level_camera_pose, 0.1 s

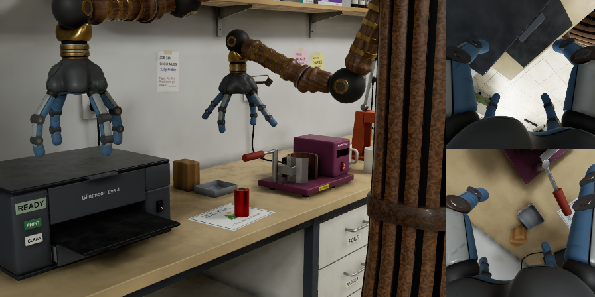R 51 267 1887, 1 100 0, -59 1 -81, 169, tips 0 -95 179, 142 0 161, 0 94 179, -146 0 157. L -309 203 1161, 0 100 0, 68 0 73, 169, tips 0 95 179, 94 0 179, 0 -94 179, -94 0 179. Camera 494, 0 18 98, 100 1 0
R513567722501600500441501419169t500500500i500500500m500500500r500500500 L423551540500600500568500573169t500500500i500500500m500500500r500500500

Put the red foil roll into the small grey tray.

R513568714500600500452500412155t500505500i504500497m500489500r499500500 L423551540500600500568500573155t500495500i489500500m500511500r511500500
